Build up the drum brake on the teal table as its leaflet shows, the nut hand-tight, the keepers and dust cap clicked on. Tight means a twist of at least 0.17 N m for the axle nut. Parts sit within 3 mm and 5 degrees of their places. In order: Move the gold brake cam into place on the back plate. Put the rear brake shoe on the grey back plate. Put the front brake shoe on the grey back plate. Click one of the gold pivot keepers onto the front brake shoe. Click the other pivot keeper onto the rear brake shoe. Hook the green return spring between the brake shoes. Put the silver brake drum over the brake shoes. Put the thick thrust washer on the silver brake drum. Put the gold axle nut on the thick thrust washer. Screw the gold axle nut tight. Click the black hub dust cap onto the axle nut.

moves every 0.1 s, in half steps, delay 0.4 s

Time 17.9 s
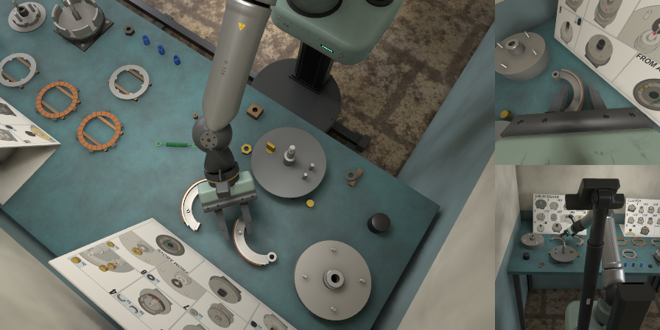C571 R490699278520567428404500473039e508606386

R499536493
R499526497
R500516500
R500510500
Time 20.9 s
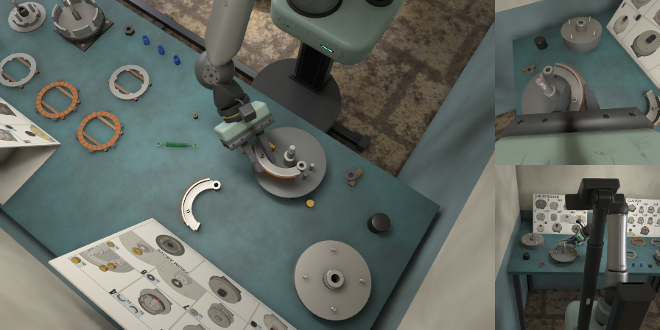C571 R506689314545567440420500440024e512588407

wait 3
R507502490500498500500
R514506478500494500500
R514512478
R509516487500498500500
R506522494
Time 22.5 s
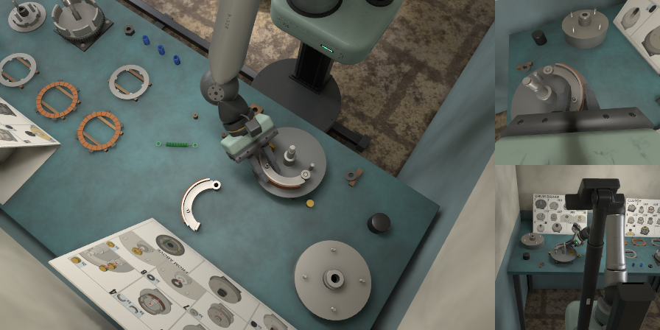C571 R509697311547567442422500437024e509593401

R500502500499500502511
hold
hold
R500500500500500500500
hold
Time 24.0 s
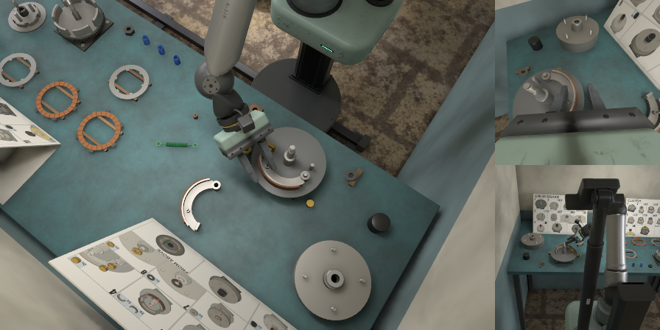C571 R503691309543567439418500442039e510591403

R407514466499522502500
R414532470499520502500
R425546474500518500500
R447544481498514499500
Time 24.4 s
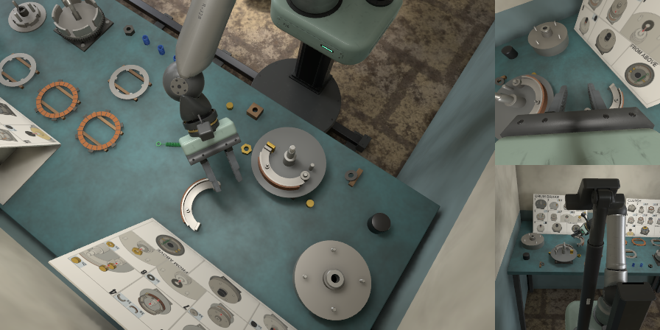C571 R486688303534567434411500454039e506595400

R470532489497508501500
R485520494499504502500
R493510496
hold
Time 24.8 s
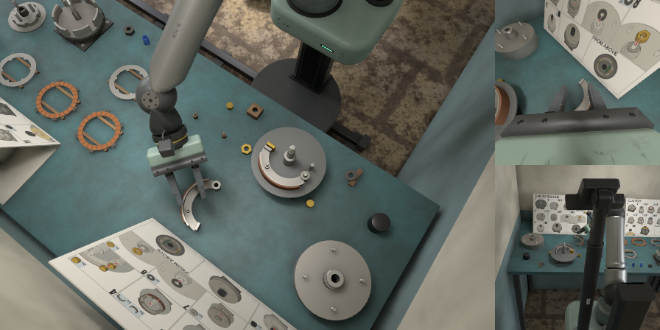C571 R464694295522567430405500470039e498604394

hold
R500502500
hold
hold
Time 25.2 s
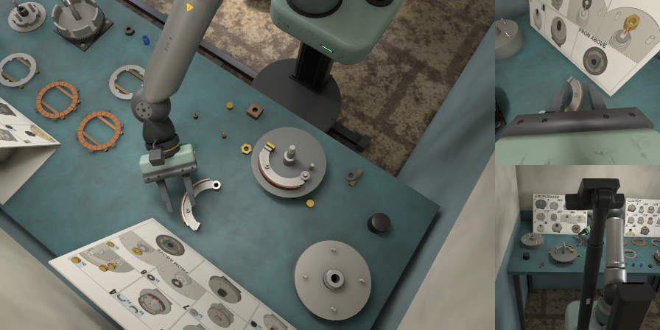C571 R459699293519567428404500474039e495608392

hold
R503510495
R505522487
R506534485500502500500
R507540488
R504536493
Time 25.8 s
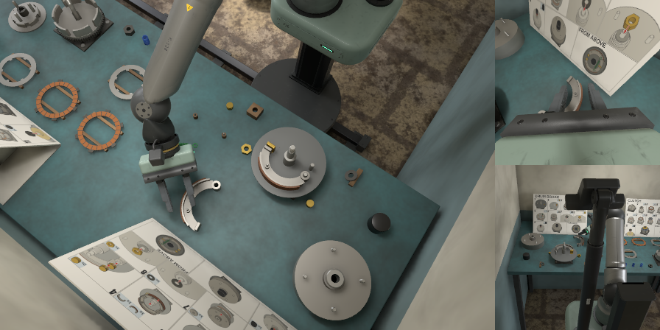C571 R459700293519567428404500474039e495608392

R501526498
R500516500
R500508500
R500504500
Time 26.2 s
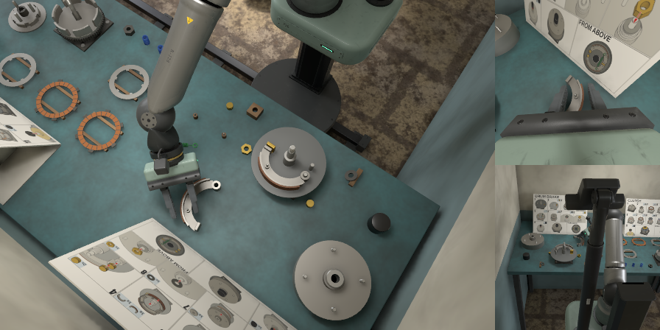C571 R460705291519567428403500475039e494612389

hold
hold
R500500500500500500461
hold
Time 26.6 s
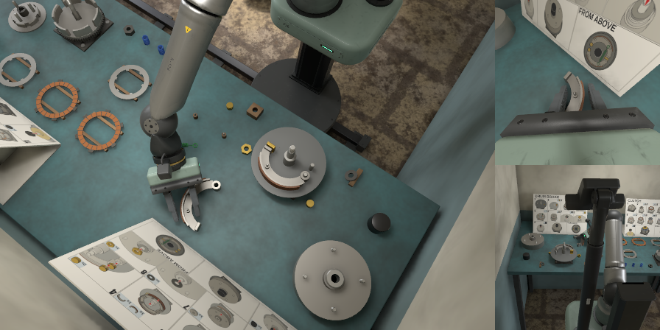C571 R461711290519567428403500475039e493615388

hold
hold
hold
hold
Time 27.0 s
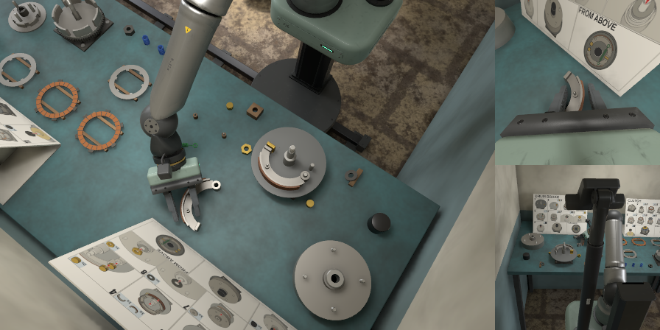C571 R461711290519567428403500475031e493615388

R500482500
R504462502
R519446515501506498500
R536438526501512498500
R545424531500514500500
R546416533502514501500
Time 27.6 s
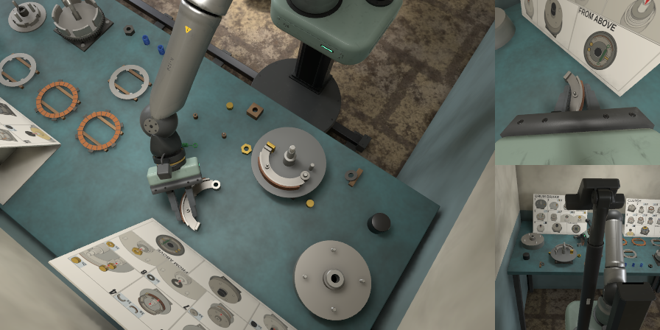C571 R461710290519567428403500475025e493614388

R543408530502512501500
R540406528500512500500
R544414532501514498500
R551430536501514498500
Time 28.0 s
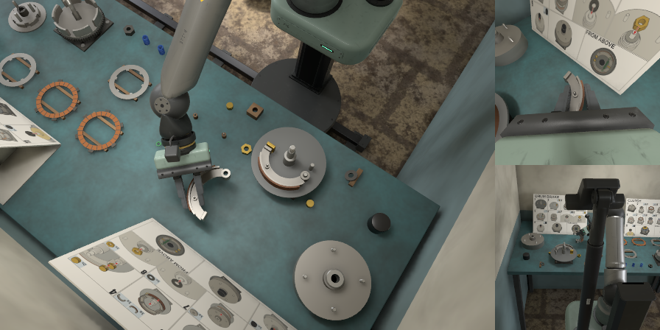C571 R467696295513567427402500482025e501601396

R547464532500514500500
R534496525502512501500
R522508514
R511504508500502500500
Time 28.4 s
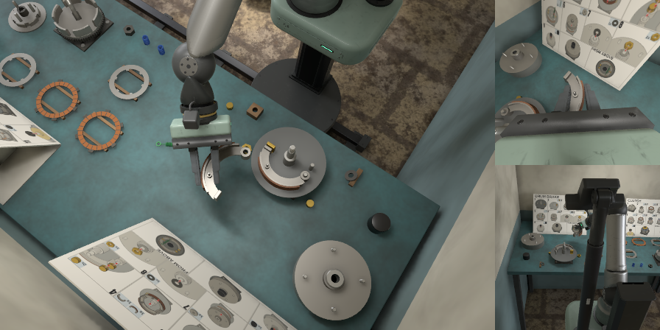C571 R477676302506567426400500492025e516586408

R503502504
hold
hold
R503500499501508498500
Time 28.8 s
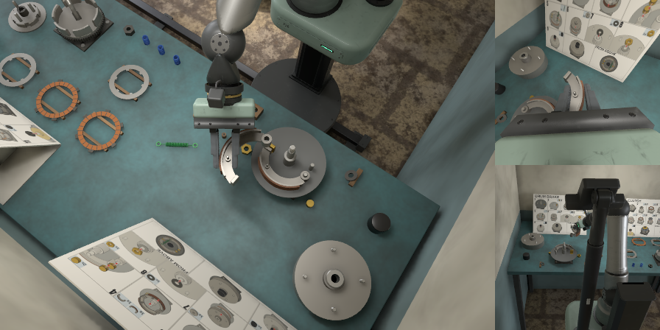C571 R485672307499567426400500501025e523581415

R505500498499516497500
R511500497499524497500
R514500499500532496500
R518500500502534496500
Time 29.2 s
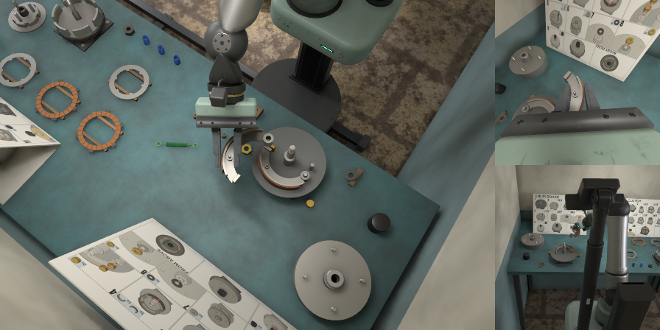C571 R485672308499567426400500501025e523581416

R516502504501536498500
R517502507499536497500
R519502510500536496500
R520502513500536496500
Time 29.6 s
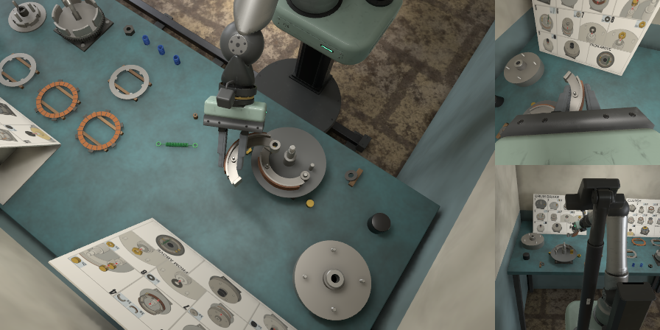C571 R487672307490567427401502516025e526580417

R523506517502536496500
R525504520501536498500
R527502521501536498500
R528502524501536498500
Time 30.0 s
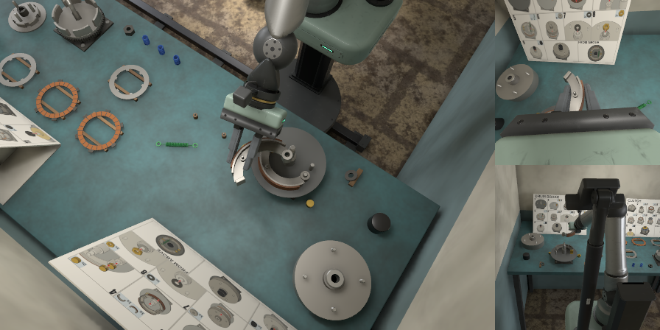C571 R491672309470568433411505545025e531578417

R531504528501536498500
R533502531503536499500
R535500532502536501500
R539500534502536501500
